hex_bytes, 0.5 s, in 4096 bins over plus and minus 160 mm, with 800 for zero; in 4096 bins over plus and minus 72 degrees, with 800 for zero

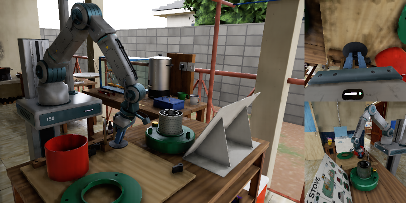R -133 392 835, -32 94 13, -37 0 -93, 15. Camera 1279, 1 26 97, 100 -2 0

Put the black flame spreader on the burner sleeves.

88D5DB57D800800800E9B
